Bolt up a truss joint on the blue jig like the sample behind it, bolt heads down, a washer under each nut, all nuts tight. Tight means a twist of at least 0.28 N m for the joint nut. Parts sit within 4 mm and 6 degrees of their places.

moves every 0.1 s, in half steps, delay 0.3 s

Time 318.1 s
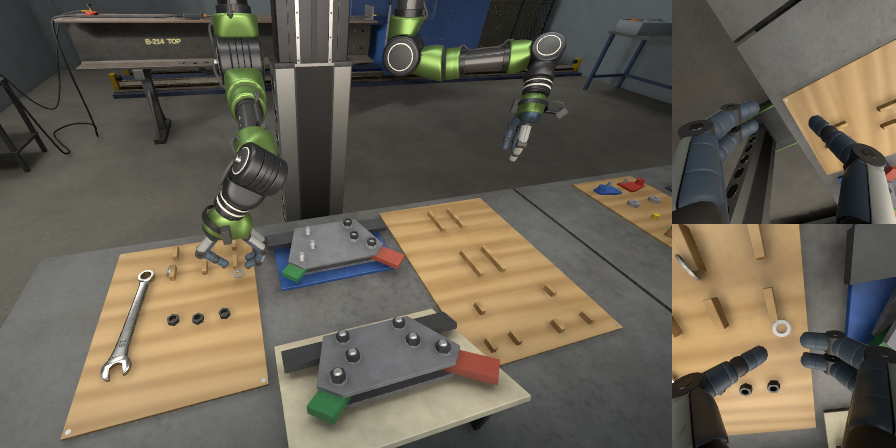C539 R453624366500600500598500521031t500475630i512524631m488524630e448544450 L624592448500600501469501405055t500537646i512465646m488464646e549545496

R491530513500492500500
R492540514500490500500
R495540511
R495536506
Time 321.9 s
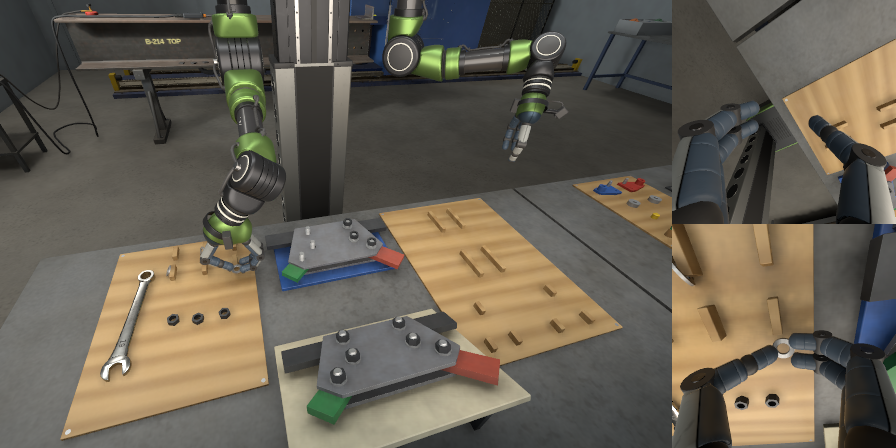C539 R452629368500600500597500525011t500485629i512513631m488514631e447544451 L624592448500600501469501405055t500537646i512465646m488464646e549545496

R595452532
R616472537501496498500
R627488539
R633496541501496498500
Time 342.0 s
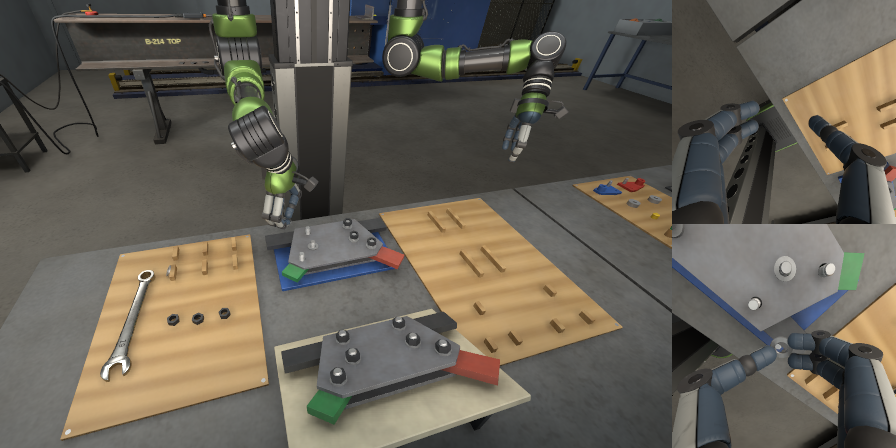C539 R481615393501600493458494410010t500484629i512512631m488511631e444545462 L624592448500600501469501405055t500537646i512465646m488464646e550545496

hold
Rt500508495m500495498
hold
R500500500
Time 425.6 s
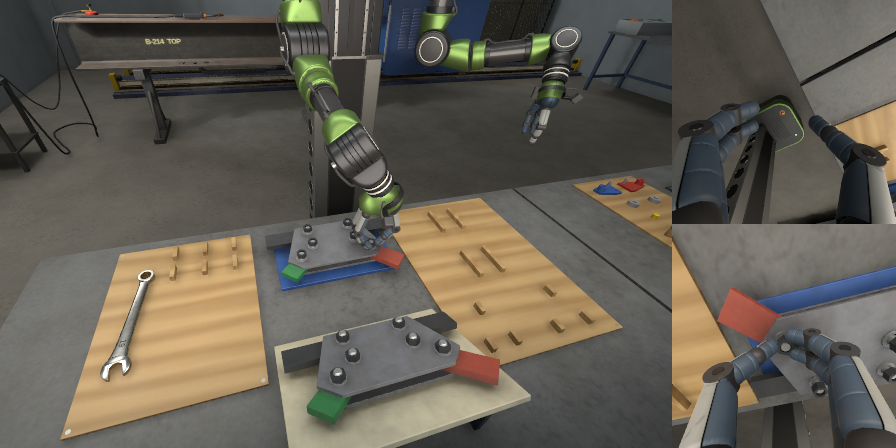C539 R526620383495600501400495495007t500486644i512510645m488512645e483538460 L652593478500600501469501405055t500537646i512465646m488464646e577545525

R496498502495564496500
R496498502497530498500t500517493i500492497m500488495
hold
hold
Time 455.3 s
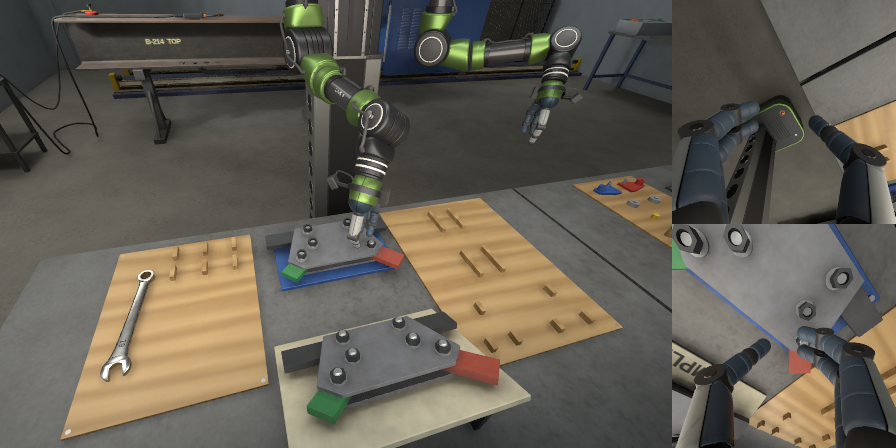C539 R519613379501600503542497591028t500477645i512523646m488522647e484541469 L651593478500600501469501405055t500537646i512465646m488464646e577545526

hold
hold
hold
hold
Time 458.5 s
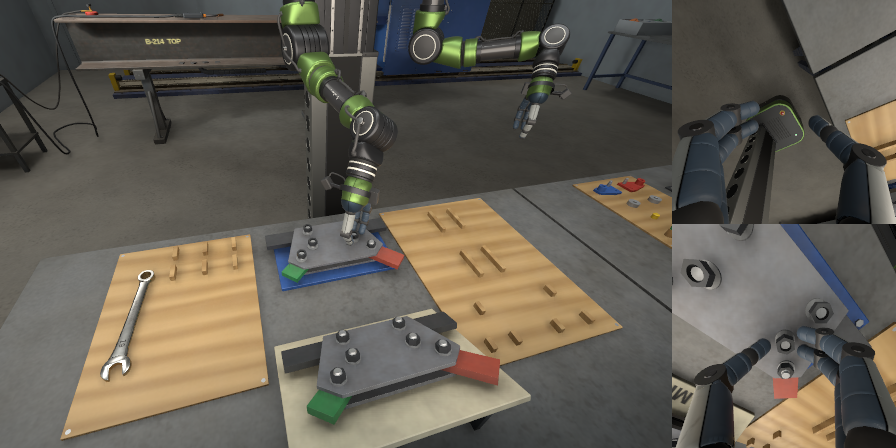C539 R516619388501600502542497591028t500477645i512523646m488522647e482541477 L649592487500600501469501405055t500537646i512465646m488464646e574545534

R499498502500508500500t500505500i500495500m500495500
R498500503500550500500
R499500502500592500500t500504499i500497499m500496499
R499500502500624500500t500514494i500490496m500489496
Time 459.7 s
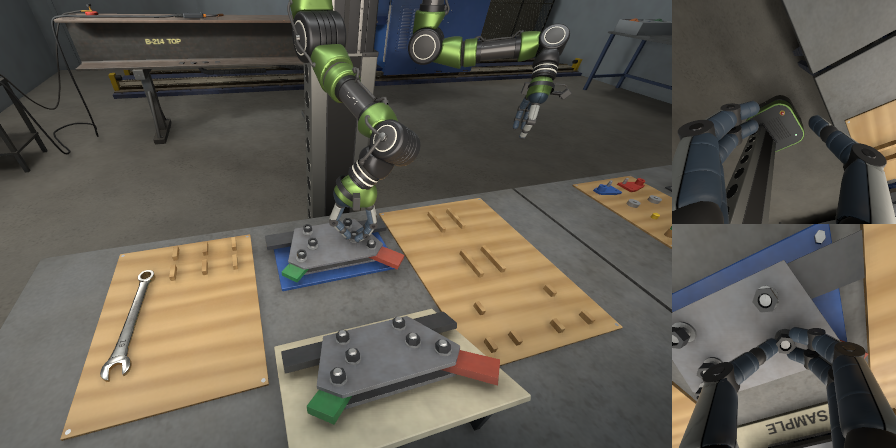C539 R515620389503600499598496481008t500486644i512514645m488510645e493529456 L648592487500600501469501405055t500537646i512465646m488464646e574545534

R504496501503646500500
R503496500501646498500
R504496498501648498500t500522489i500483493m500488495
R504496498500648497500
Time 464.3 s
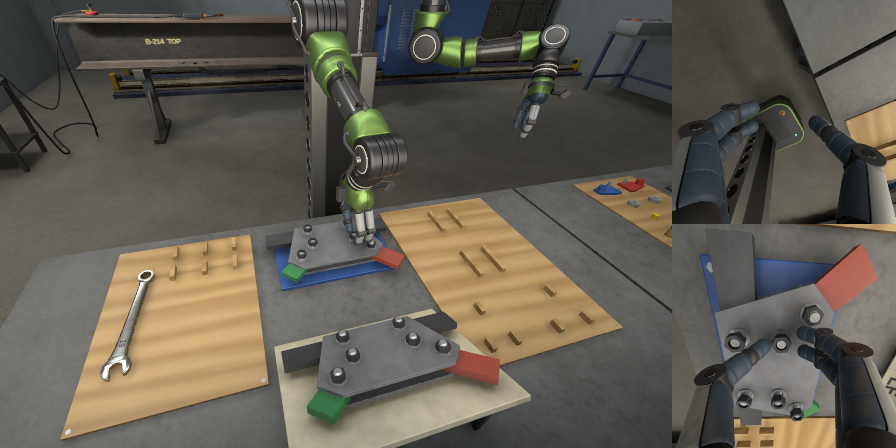C539 R516619388503600497551496414028t500477645i512522647m488522647e493522445 L649592487500600501469501405055t500537646i512465646m488464646e574545534

R496498502499358502500
R496498502499358502500
R496498502497356500500
R497498500497356500500
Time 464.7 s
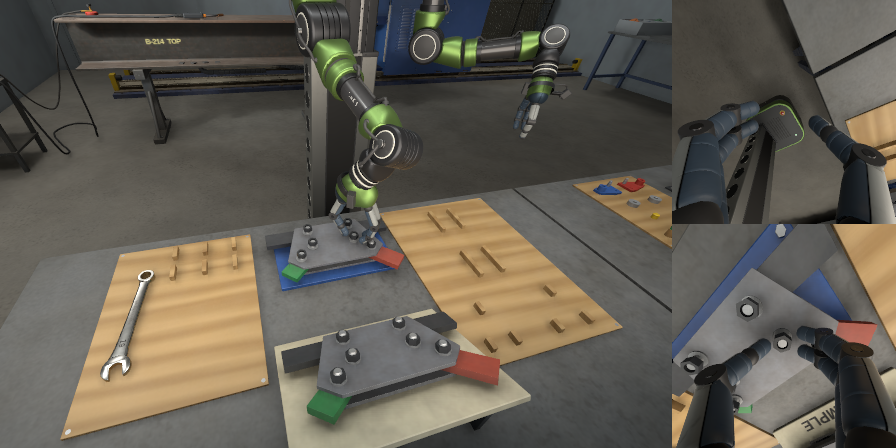C539 R516619389504600500597496475028t500477645i512522647m488522647e494528455 L649592487500600501469501405055t500537646i512465646m488464646e574545534

R497498500497356500500
R497498500497372500500
R497500500497402500500
R497500500496436499500
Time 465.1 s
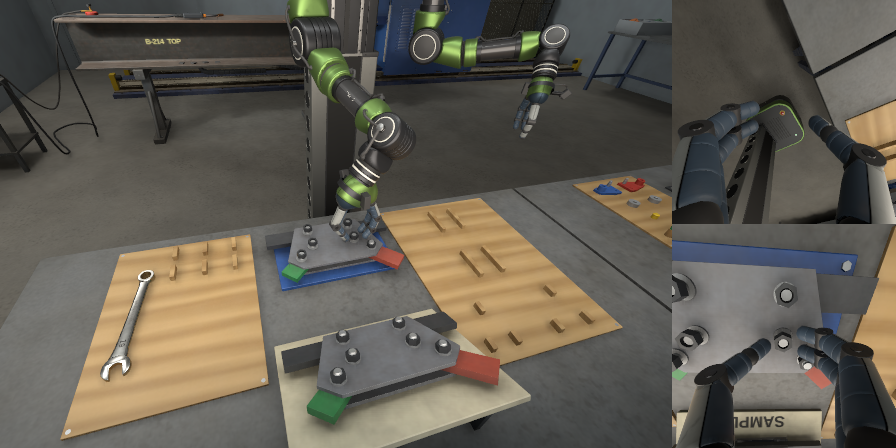C539 R516619388503600503581496559028t500477645i512522647m488522647e486538470 L649592487500600501469501405055t500537646i512465646m488464646e574545534

hold
hold
R499500502
R499500502500498500500
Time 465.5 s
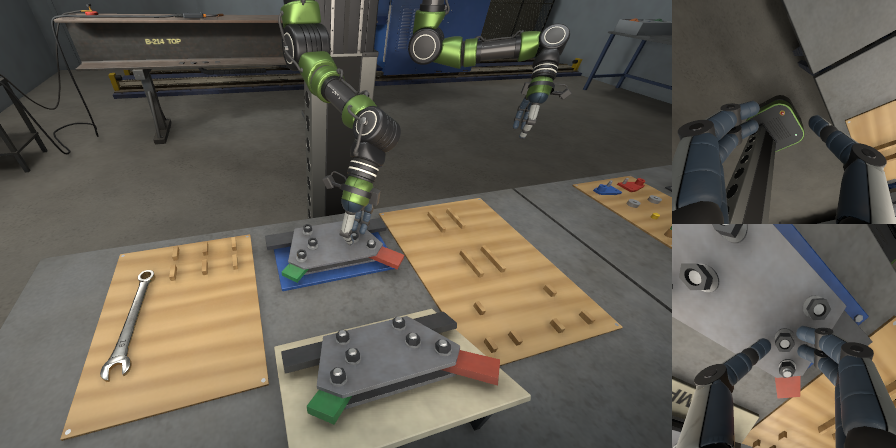C539 R516619388501600503541497591028t500477645i512522647m488522647e482541476 L649592487500600501469501405055t500537646i512465646m488464646e574545534

hold
hold
hold
R500500503498484499500t500505500i500495500m500495500
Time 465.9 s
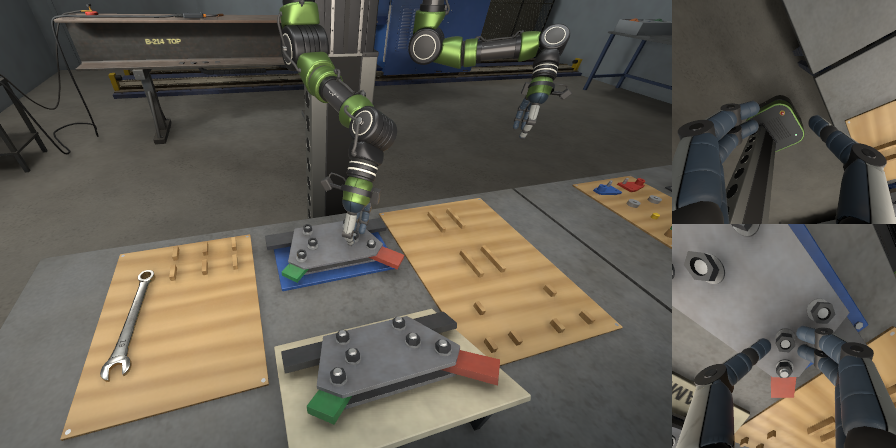C539 R516619388501600503537497593028t500477645i512522647m488522647e482541477 L649592487500600501469501405055t500537646i512465646m488464646e574545534

R499500504498472499500
R499500504500478500500t500505500i500495500m500495500
R498500503500500500500t500505500i500495500m500495500
R498502503501548498500t500505499i500495499m500496499
R498502503501594498500t500518491i500486494m500486494
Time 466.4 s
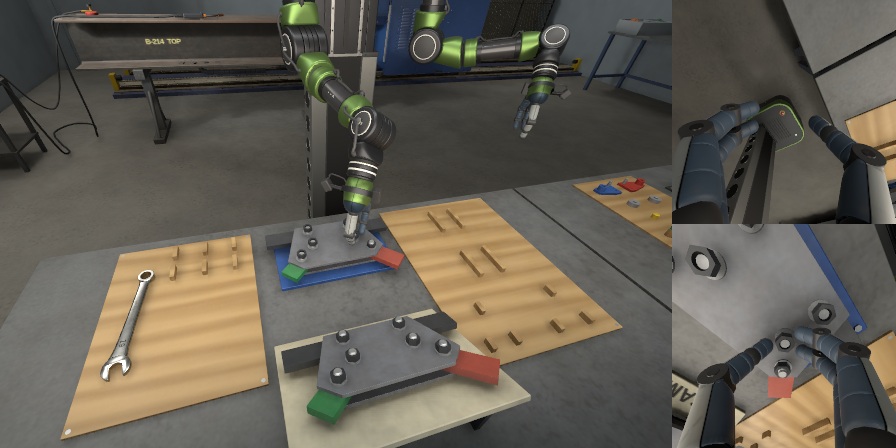C539 R516619388501600503531497595021t500480645i512519647m488519647e481541478 L649592487500600501469501405055t500537646i512465646m488464646e574545534

R498502503500626500500t500523488i500483492m500483492
R498500503499642502500m500487494
R498498506499648502500t500525486i500480490m500486493
R498498506500650503500t500528484i500477489m500484492
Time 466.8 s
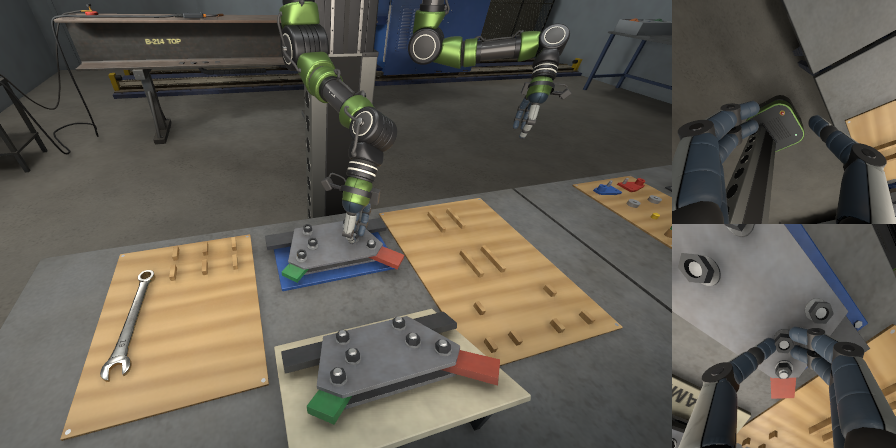C539 R516620389502600503546496589011t500484645i512514646m488512645e483540476 L649592487500600501469501405055t500537646i512465646m488464646e574545534

R498496506500650503500t500529483i500476488m500483492
R500496507503650502500m500482492
R501496506503650502500t500529483i500475488
R501496506503650502500
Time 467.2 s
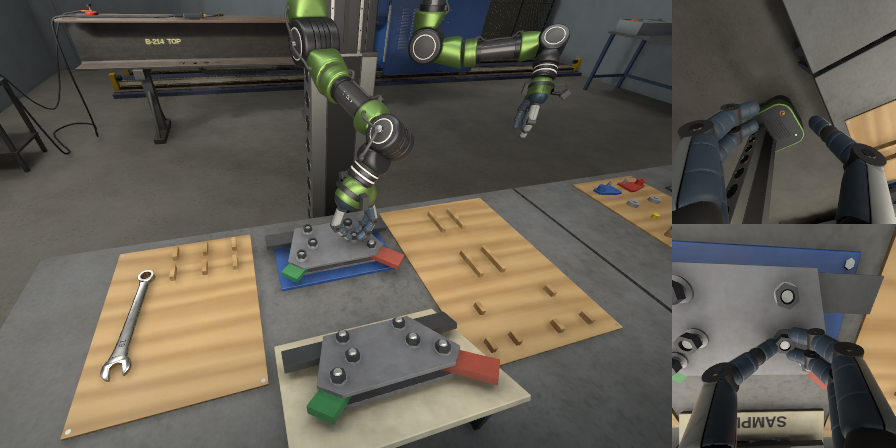C539 R516620389504600500598496521008t500486643i512513645m488509643e491533461 L648592486500600501469501405055t500537646i512465646m488464646e574545534

R501496506502650501500i500476488m500484492
R501496506502650501500t500528484
R502496504503652500500
R502496504503652500500t500527485i500477489m500485493
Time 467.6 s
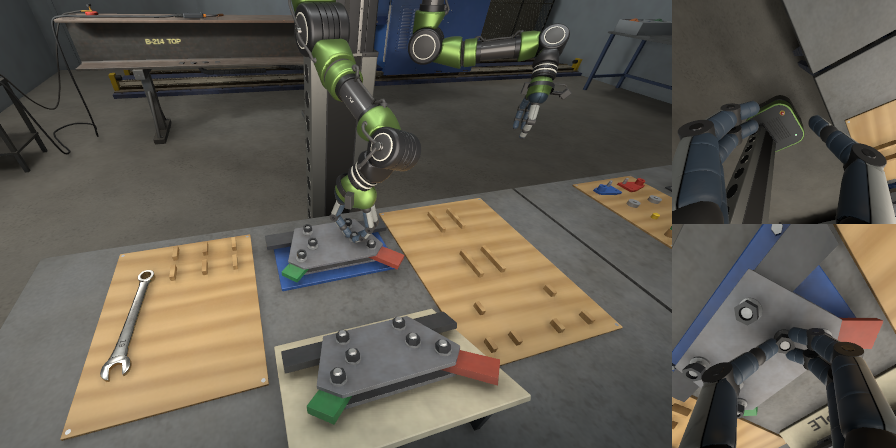C539 R516620389503600497582496443007t500486643i512513645m488509644e494524449 L648592487500600501469501405055t500537646i512465646m488464646e574545534

R503496502501652498500
R503498502501650498500
R502498501502650497500
R502498501501650496500
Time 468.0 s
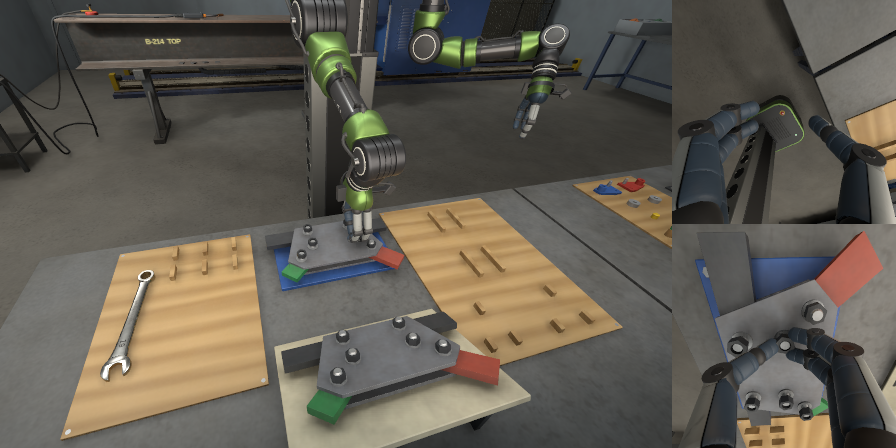C539 R516620389499600496515496401007t500486643i512513645m488509644e490523445 L649592487500600501469501405055t500537646i512465646m488464646e574545534

R503498500501652496500t500526486i500478489
R501498498500652497500
R501498498500652497500
R500498497500652497500m500486493
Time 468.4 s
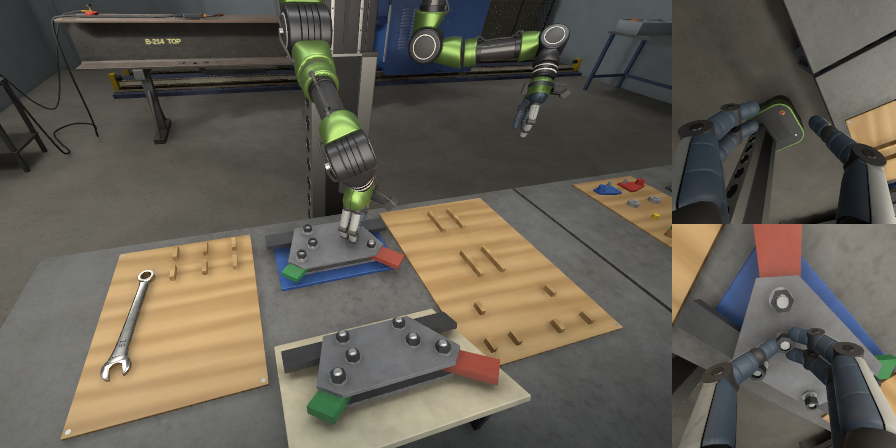C539 R516620389497600497438496421007t500486643i512513645m488509644e483531455 L649592487500600501469501405055t500537646i512465646m488464646e574545534

R498498499498652496500
R498498499497650498500t500525486
R498498499497644498500
R497498500497638498500
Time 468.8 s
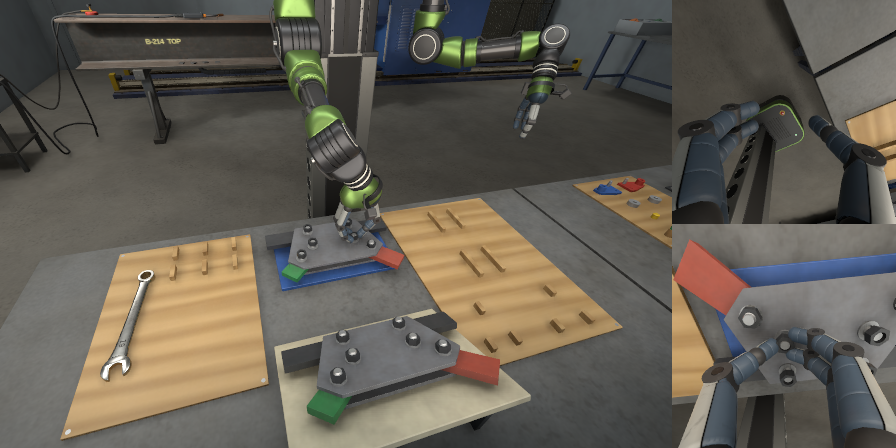C539 R516620389495600501400495492007t500486643i512513645m488509644e478538468 L649592487500600501469501405055t500537646i512465646m488464646e574545534

R497498500495606496500
R497498500495566496500t500526485i500477488m500485492
R497498500
hold
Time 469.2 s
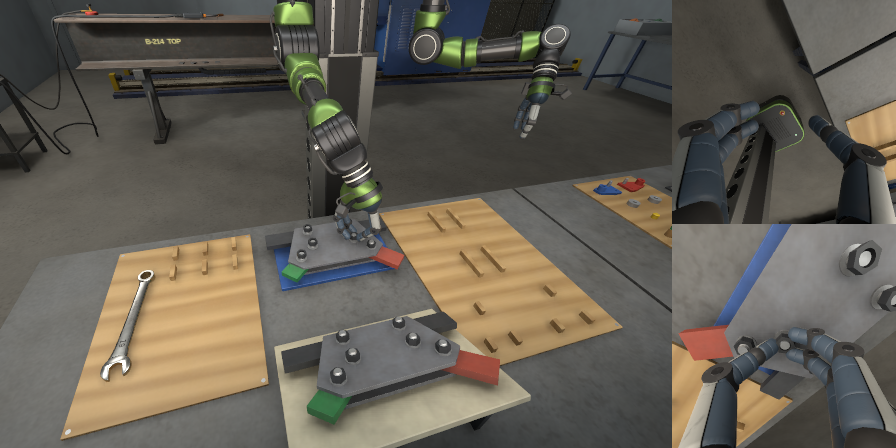C539 R516620389497600504423495564007t500486643i512513645m488508644e477542478 L649593487500600501469501405055t500537646i512465646m488464646e574545534

hold
hold
R496494502499498502500t500524487i500478489m500486493
R496490502499490502500t500512495i500490496m500493497
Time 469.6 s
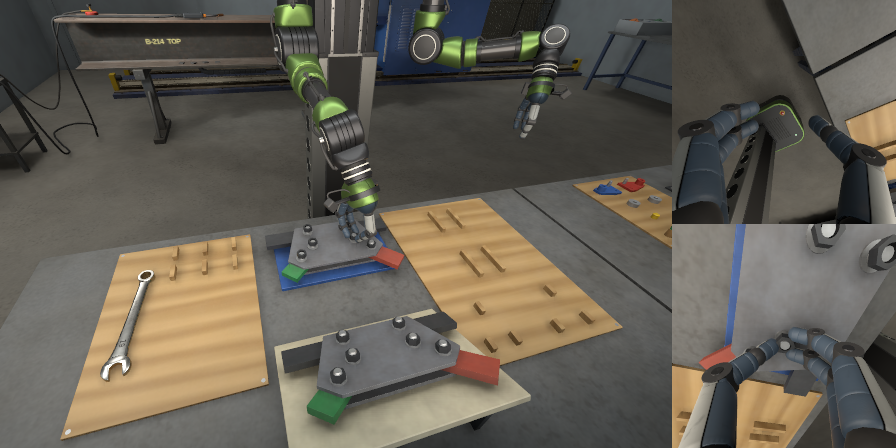C539 R516620389499600503437497578007t500486643i512513645m488508644e477542480 L649592487500600501469501405055t500537646i512465646m488464646e574545534

R496490502500456500500t500499500i500500501m500501500
R496492502500420500500t500498500i500501500m500502500
R496492502498388499500t500498500i500503500m500503500
R497494500500368497500t500498499i500504499m500504500
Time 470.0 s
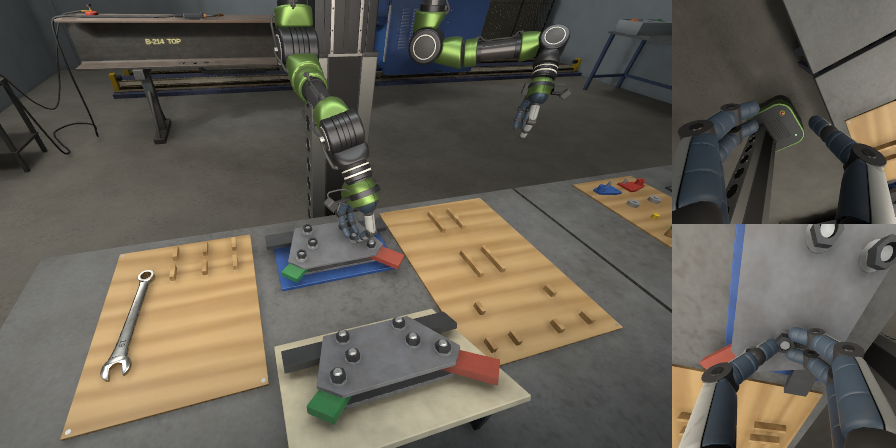C539 R516620389498600503437497577008t500486643i512514646m488508644e477542480 L649593486500600501469501405055t500537646i512465646m488464646e574545534

R500496500500360497500t500499499
R501498498501356496500t500500499m500503500
R502498501501356496500m500501500
R502496501502356497500
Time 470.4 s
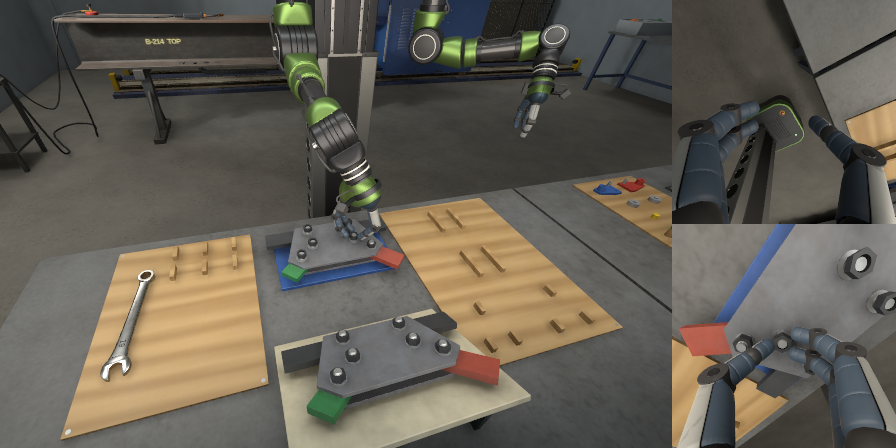C539 R516619389496600502407495537016t500480644i512517646m488512644e477541475 L649592487500600501469501405055t500537646i512465646m488464646e574545534

R500494503502356497500i500501500m500501500
R500494503503356500500t500499501i500502501m500505501
R499496504503356500500t500498502i500503501m500506502
R499496504503356500500m500505502
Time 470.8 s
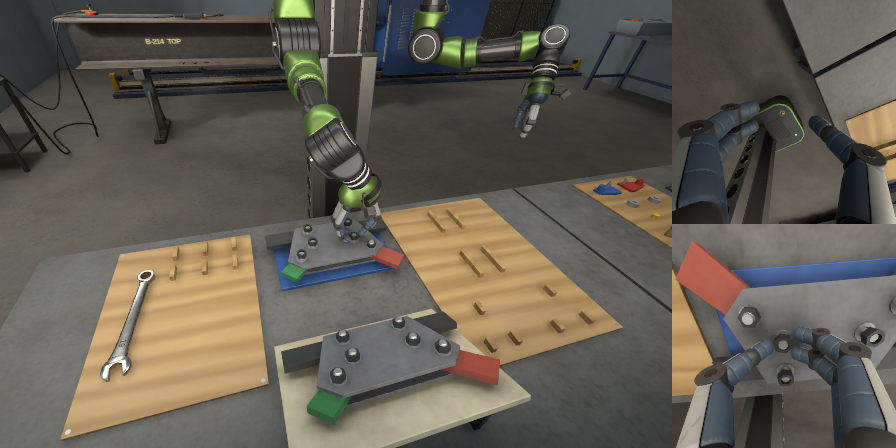C539 R516620389496600498412496452019t500480643i512519645m488514644e481534459 L649592486500600501469501405055t500537646i512465646m488464646e574545534

R499496504503358500500t500499501m500503501
R499494504502358501500t500499500m500502500
R499494504502358501500t500499500m500502500
R499496504502356501500
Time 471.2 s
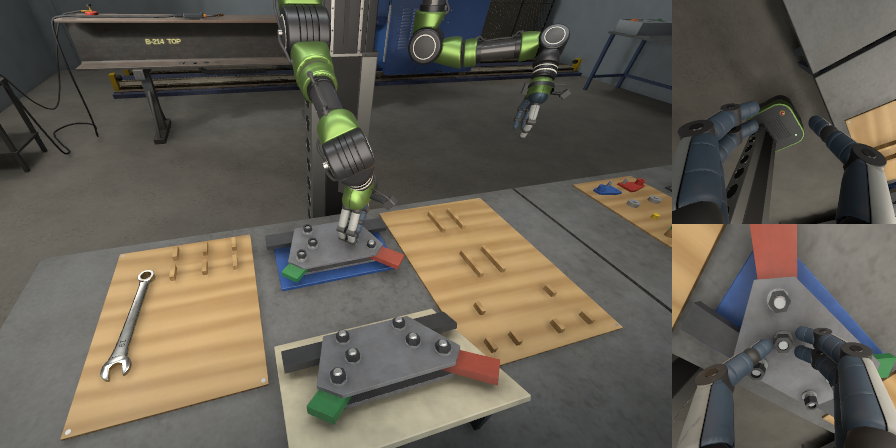C539 R516620389499600496463496407024t500478645i512521646m488519646e485528450 L649592487500600501469501405055t500537646i512465646m488464646e574545534

R498496503502356501500
R498496503500356503500
R498496503500356503500
R498498503500358503500
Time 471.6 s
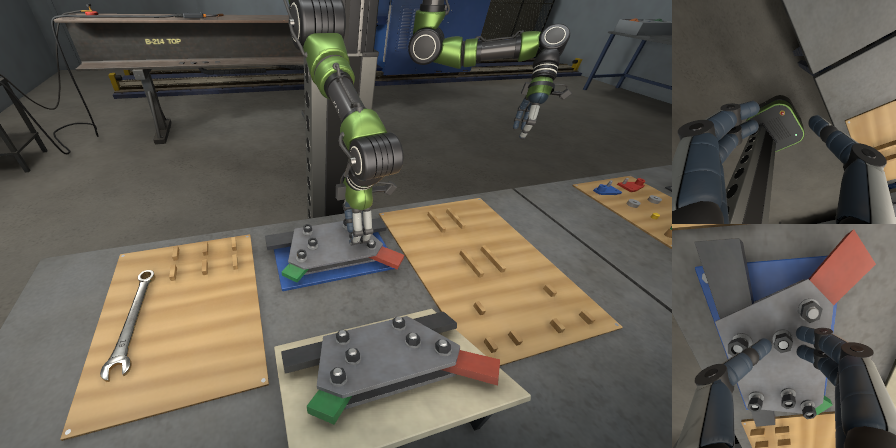C539 R516619389502600496539496408027t500477645i512521646m488521646e492523446 L649592487500600501469501405055t500537646i512465646m488464646e574545534

R498498503499358502500
R498498503499356502500
R498498503499356502500
R496498502499356502500
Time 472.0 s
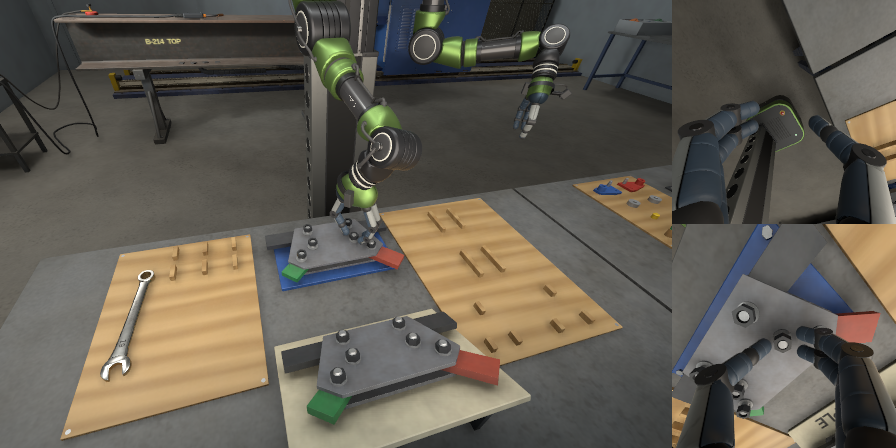C539 R516619389504600499596496472027t500477645i512521646m488522646e493529456 L649592487500600501469501405055t500537646i512465646m488464646e574545534

R496498502497356500500
R496498502497358500500
R496500502496382499500
R496502499496412499500
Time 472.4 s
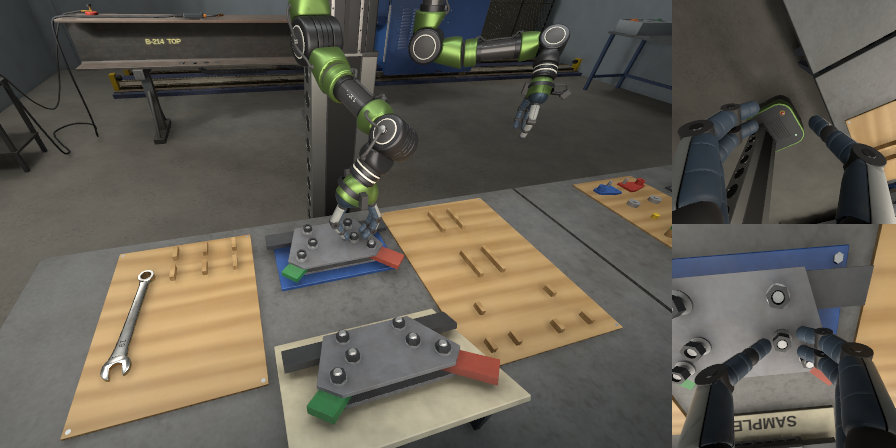C539 R516619389503600503588496548027t500477645i512521646m488522646e488537469 L649592487500600501469501405055t500537646i512465646m488464646e574545534

R496502499496446499500
hold
hold
R499500502
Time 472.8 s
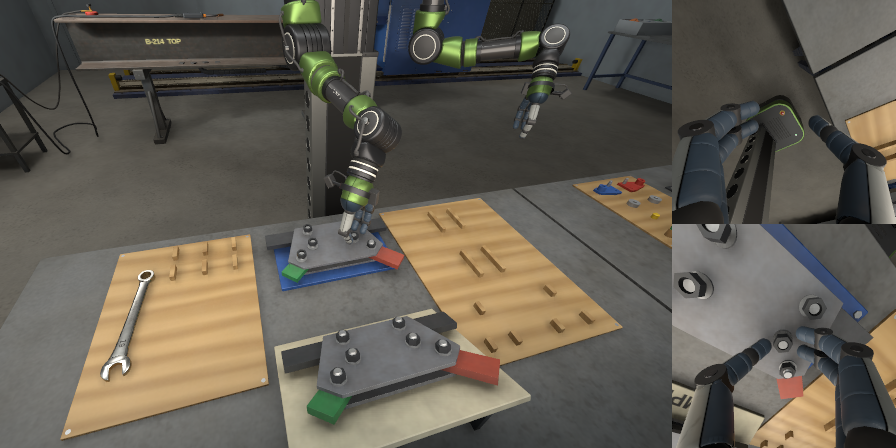C539 R516619389502600503547496588027t500477645i512521646m488522646e483540476 L649592487500600501469501405055t500537646i512465646m488464646e574545534

hold
hold
hold
R500498500500484500500t500502500i500498500m500499500
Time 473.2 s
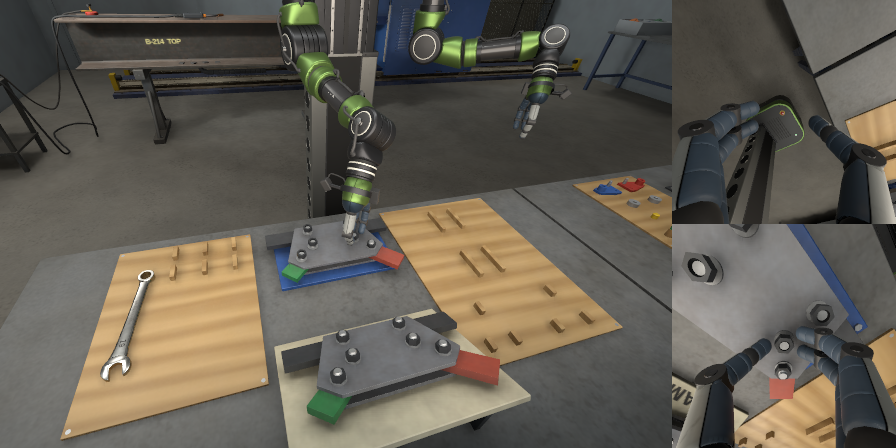C539 R516620389501600502536497593027t500477645i512521646m488522646e482541477 L649592487500600501469501405055t500537646i512465646m488464646e574545534

R501498498502472501500t500504500i500496500m500497500
R501500498500478500500t500504500i500496500
R500500500500500500500t500504500i500496500m500496500
R499500502500548500500t500504500i500496500
R499500502500594500500t500504500i500496500m500497500
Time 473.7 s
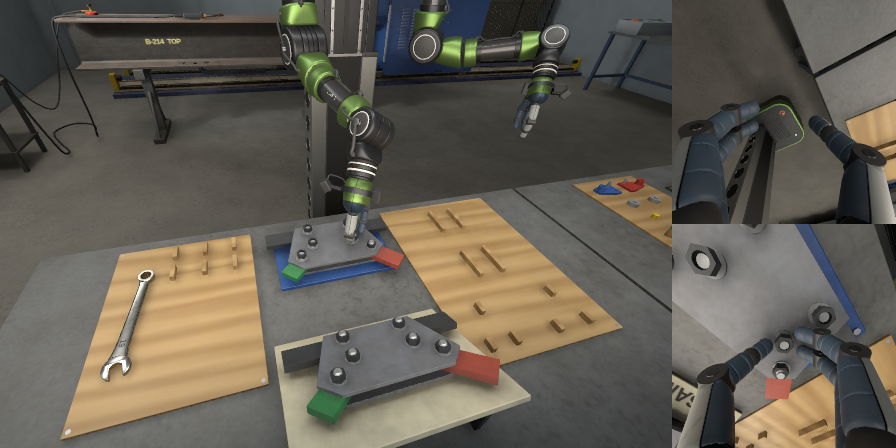C539 R516620389501600503527497596021t500481645i512519646m488520646e481541478 L649592487500600501469501405055t500537646i512465646m488464646e574545534

R499500502500626500500t500499500m500497500
R496500502500642500500t500503499m500499500
R496498502499648502500t500516493i500490496m500491497
R496496502500650503500t500529485i500481491m500482492
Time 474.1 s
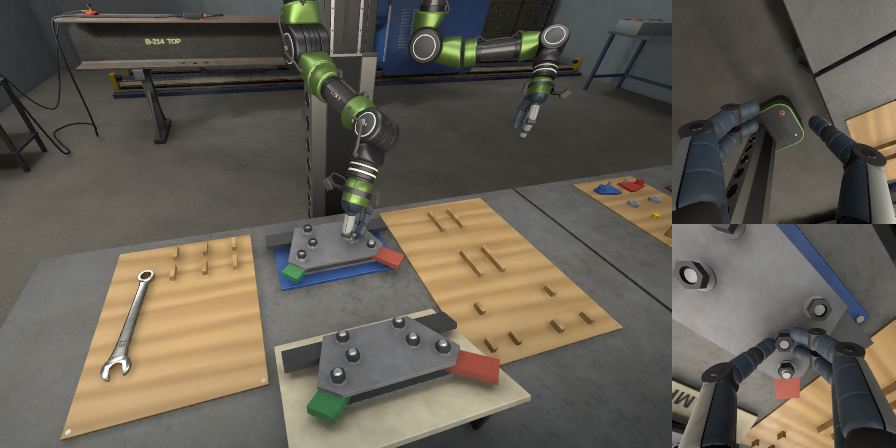C539 R516620389502600503553496585016t500483646i512515646m488516646e483540475 L649592487500600501469501405055t500537646i512465646m488464646e574545534

R499496502500650503500t500532481i500477488m500478489
R500494503502648501500t500528484m500484492
R502494504502648501500t500527485i500478489m500485493
R503494502502650501500
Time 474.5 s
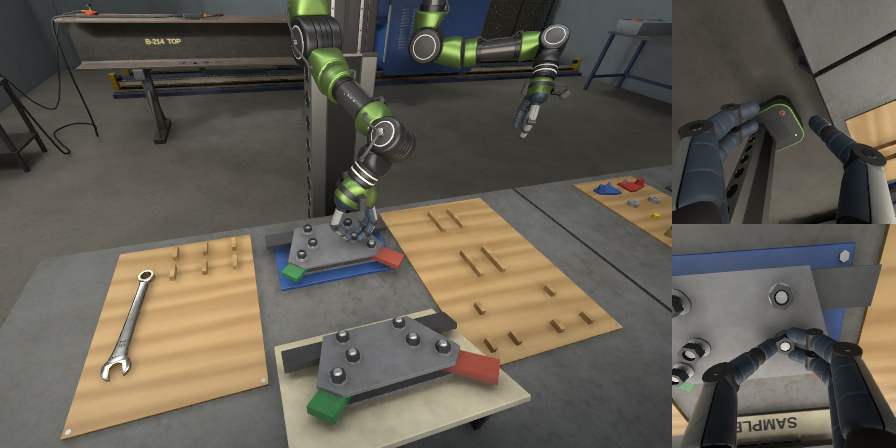C539 R515621389504600500599496510007t500487644i512512645m488510644e491533461 L648592486500600501469501405055t500537646i512465646m488464646e574545534

R503494502502650501500
R504494501502650501500
R504492501501650498500t500526486i500479490m500486494
R503492500501650498500
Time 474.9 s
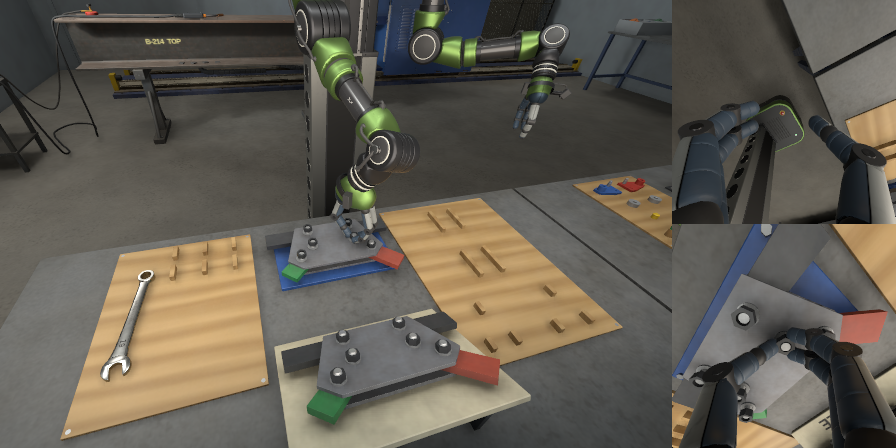C539 R515621389503600497582496443007t500487643i512512645m488510644e494526451 L648592487500600501469501405055t500537646i512465646m488464646e574545534

R503492500501650498500
R504494498500650497500
R502494497500652497500
R502494497500652497500t500525487i500480490
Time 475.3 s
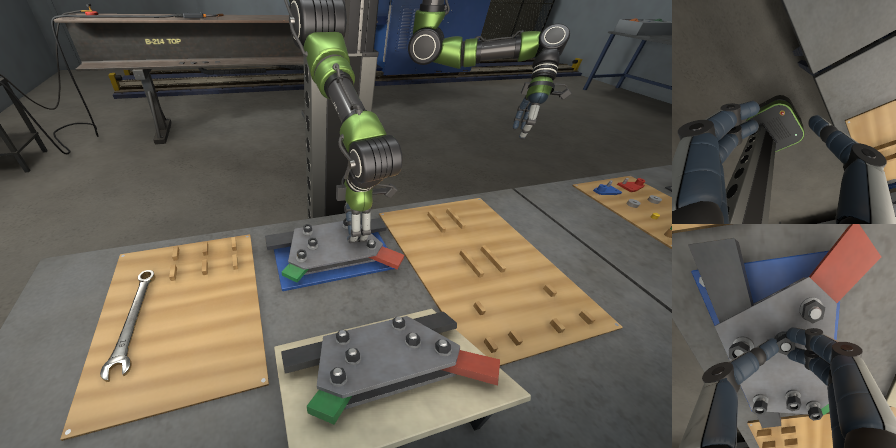C539 R516621389499600496505496400007t500487643i512512645m488510644e490523445 L649592487500600501469501405055t500537646i512465646m488464646e574545534

R502494497498652496500
R501494496498652496500t500524488m500487494
R500494497498652496500
R500494497498652496500t500523489i500481491
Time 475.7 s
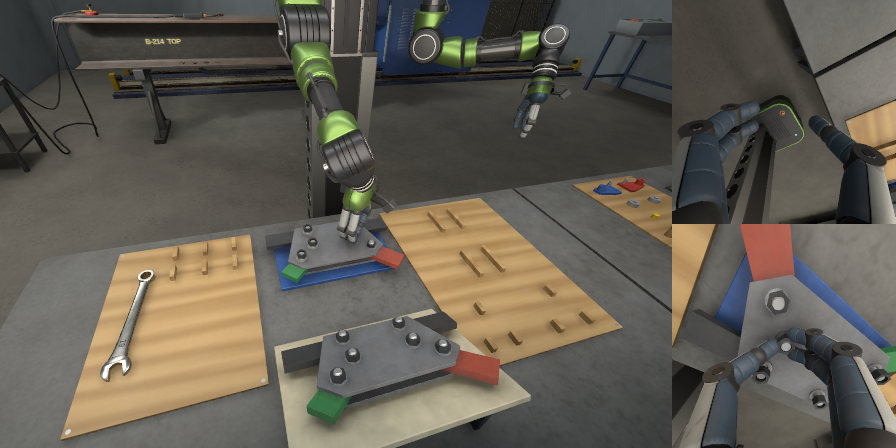C539 R516621389496600498431495428007t500487643i512512645m488510644e483531455 L649592487500600501469501405055t500537646i512465646m488464646e574545534

R498494496498652496500
R497494498495650496500t500522489m500488494
R497494498495646496500t500520490i500483492m500490495
R498494499494638498500t500520491m500490496
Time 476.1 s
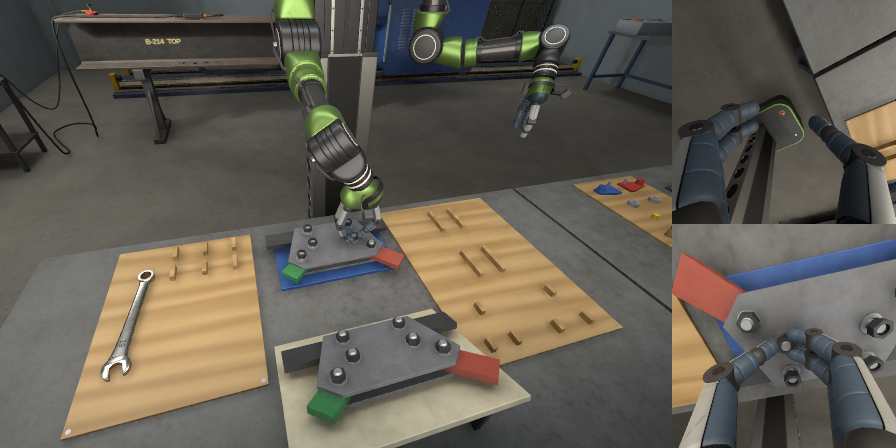C539 R516621389495600502400495502007t500487644i512512645m488510644e478538468 L649592487500600501469501405055t500537646i512465646m488464646e574545534

R498494499495606496500
R498494499495564496500
R498494499
R500494500496512499500t500519491i500485493m500491496
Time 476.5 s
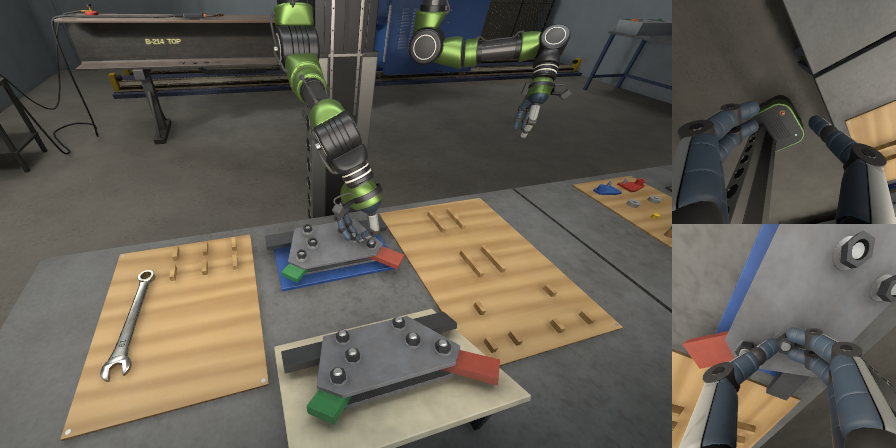C539 R516621389497600504428495569007t500486644i512511645m488510644e477542478 L649593486500600501469501405055t500537646i512465646m488464646e574545534

Rt500517493i500486494m500492497
hold
Rt500516493
Rt500514494i500488495m500493497
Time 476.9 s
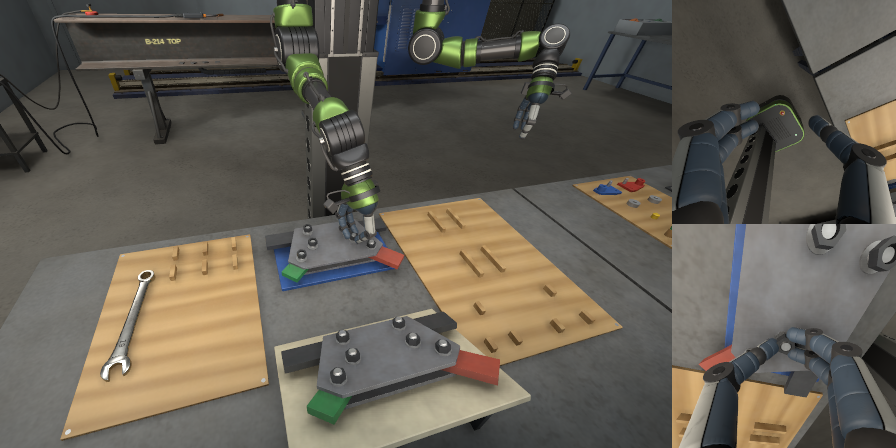C539 R516621389498600503438496578007t500487644i512512645m488510644e477542479 L649592486500600501469501405055t500537646i512465646m488464646e574545534

R497490500498498499500t500506498i500495498m500497499
R497486500500494500500t500499500i500501500m500501500
R497486500500468500500t500498500i500501500m500502500
R499488502500430500500t500498500i500502500m500503500
R499494502500396500500t500497499i500503499m500503499
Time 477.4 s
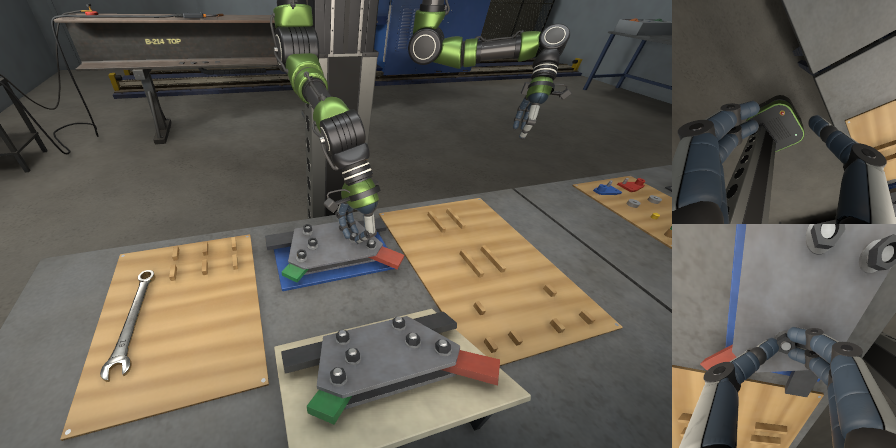C539 R516620389498600503438497578009t500486645i512513646m488511645e477542479 L649592486500600501469501405055t500537646i512465646m488464646e574545534

R499498502500374500500t500494500i500507500m500506500
R500498500500364497500t500493500m500507501
R501498498500358497500t500494501
R500496500501356496500t500498500
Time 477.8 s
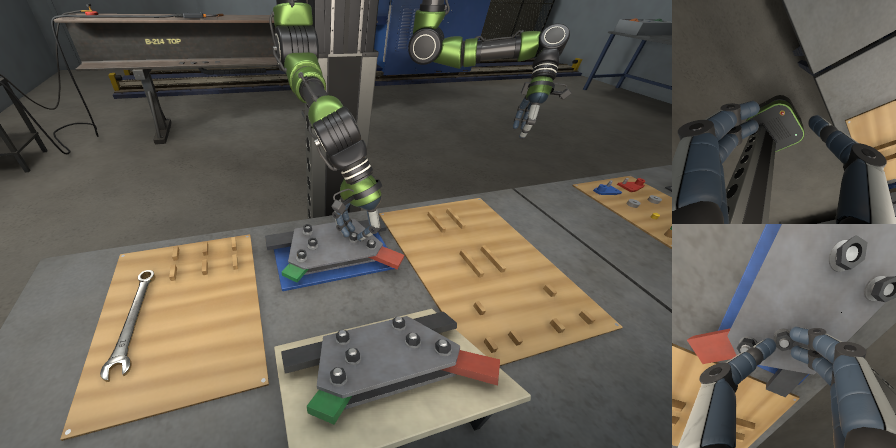C539 R516619389496600502409495542018t500481645i512517646m488516645e477541475 L649592487500600501469501405055t500537646i512465646m488464646e574545534

R500496503501356496500m500502501
R500496503502358497500t500501500i500501500
R499496504501358498500
R499496504503356500500
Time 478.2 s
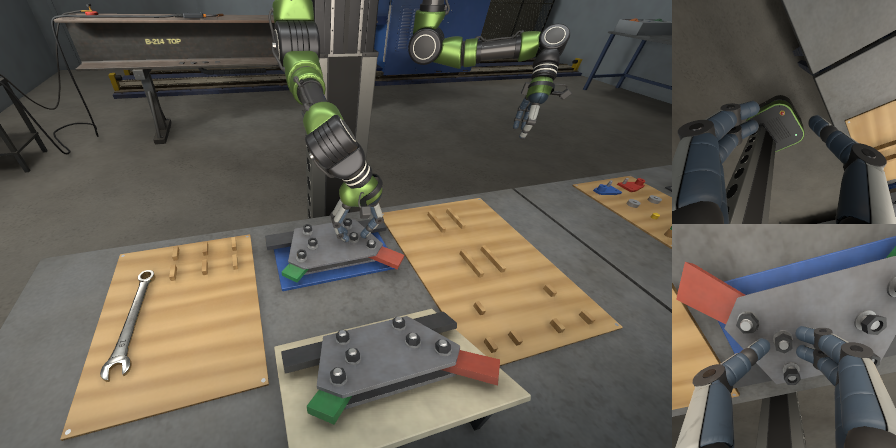C539 R516619389496600498406496466028t500476645i512521646m488521646e479536463 L649592486500600501469501405055t500537646i512465646m488464646e574545534

R499496504503356500500
R499496504502356501500
R496496505502358501500
R498496506502358501500
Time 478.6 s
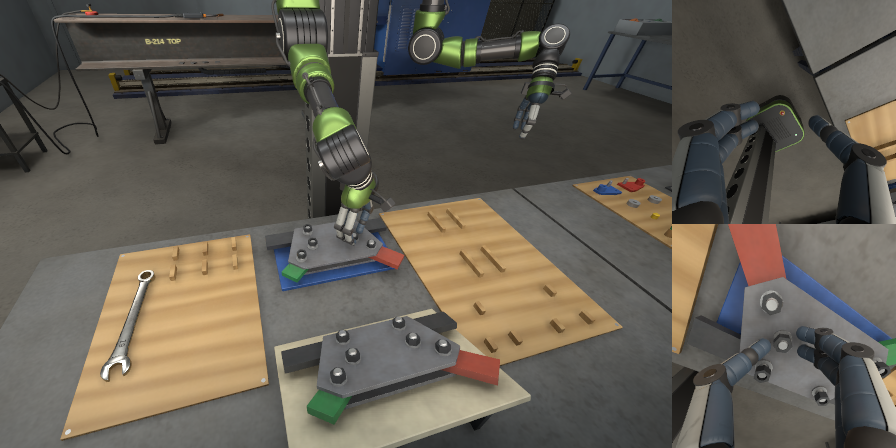C539 R516619389499600496449496414028t500477645i512522646m488522647e483531454 L649592487500600501469501405055t500537646i512465646m488464646e574545534

R499496504502356501500
R499496504500356503500
R498498503500356503500
R499498502500358503500
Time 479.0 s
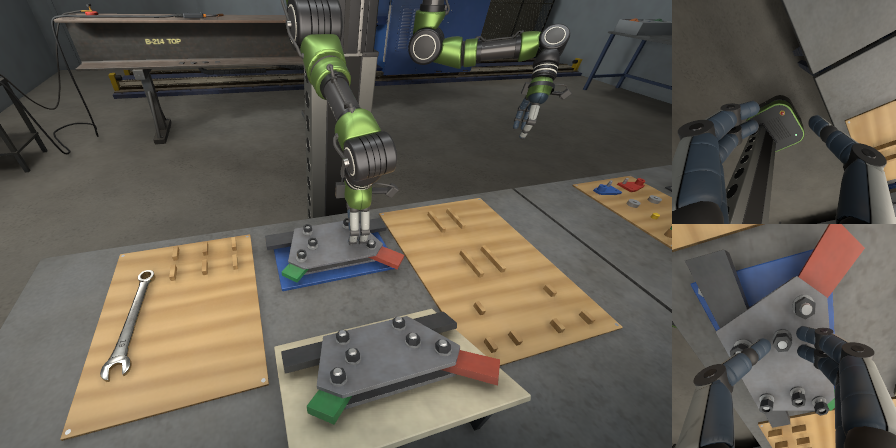C539 R516619389502600496533496406028t500477645i512522646m488522647e491523446 L649592487500600501469501405055t500537646i512465646m488464646e574545534

R496498502500358503500
R499498502499356502500
R496498502499356502500
R496498502499356502500
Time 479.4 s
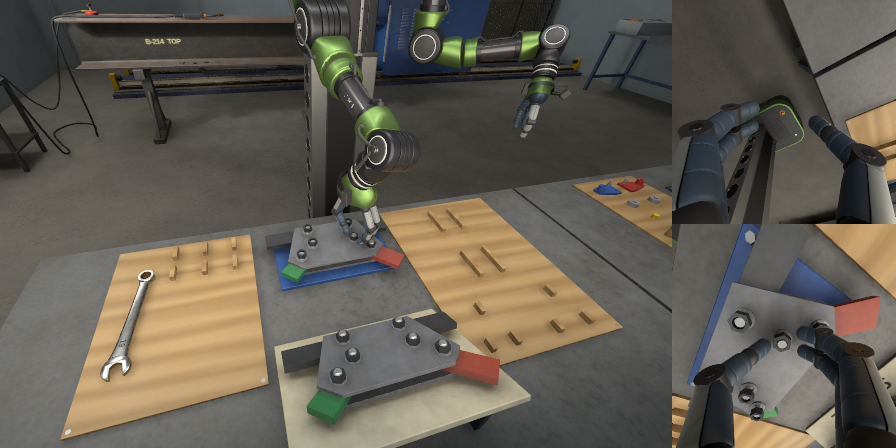C539 R516619389504600499590496457028t500477645i512522646m488522647e494527452 L649592487500600501469501405055t500537646i512465646m488464646e574545534

R496498502499356502500
R498498503499356502500
R499498502497356500500
R497498500497374500500
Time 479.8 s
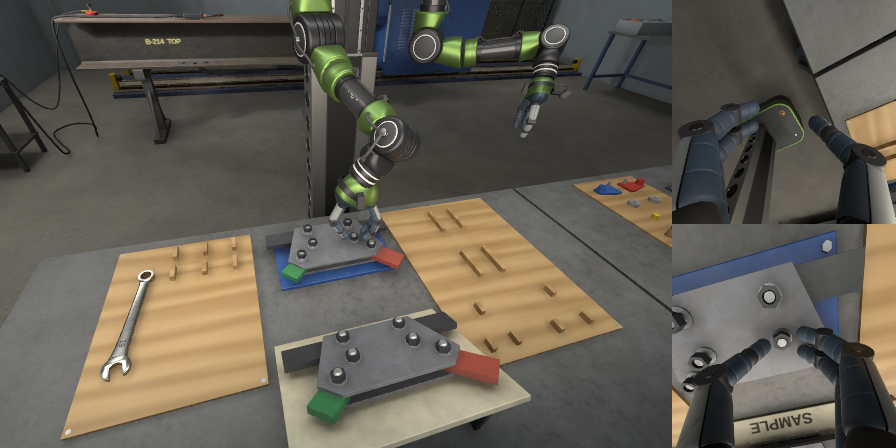C539 R516619389504600502594496533028t500477645i512522646m488522647e490535464 L649592487500600501469501405055t500537646i512465646m488464646e574545534

R497502500496402499500
R497504500496436499500
hold
hold
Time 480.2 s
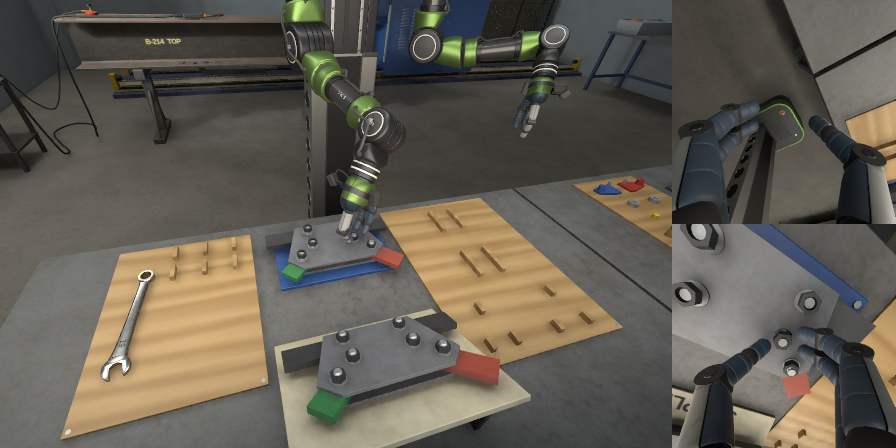C539 R516619389501600504550496586028t500477645i512522646m488522647e484540475 L649592487500600501469501405055t500537646i512465646m488464646e574545534

hold
hold
hold
hold
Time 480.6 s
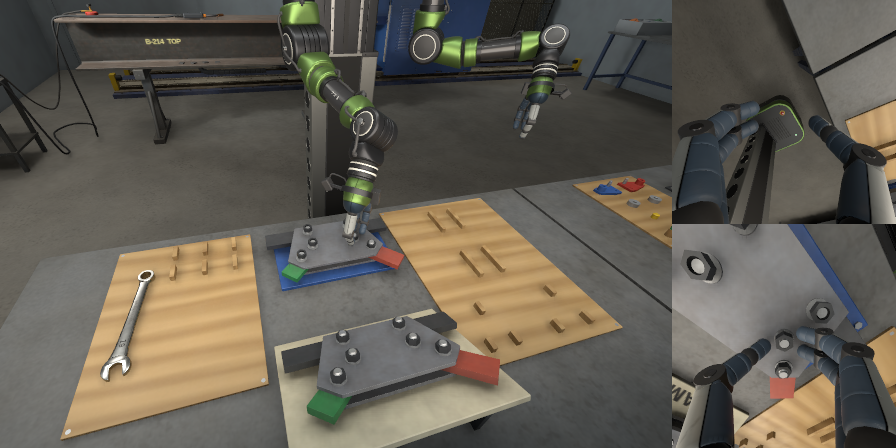C539 R516620389501600503537497593028t500477645i512522646m488522647e482541477 L649592487500600501469501405055t500537646i512465646m488464646e574545534

hold
R497500500500504500500t500504500i500496500m500495500
R496502502500508500500
R496502502500510500500t500504500i500496500m500495500
R496502502500520500500t500504500i500496500m500495500
R497502500500554500500t500504500i500496500
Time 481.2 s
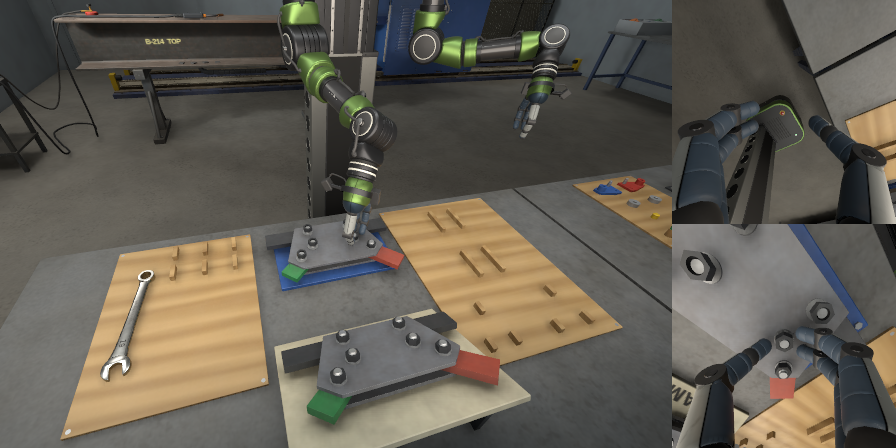C539 R516620389501600503538497593024t500479645i512520646m488520647e482541477 L649592487500600501469501405055t500537646i512465646m488464646e574545534

R496500502500592500500t500499500i500501500m500499500
R497500500500622500500t500510496i500493498m500491497
R497500500499636502500t500522489i500484493m500483492
R497498500499642502500t500532481i500475488m500475487
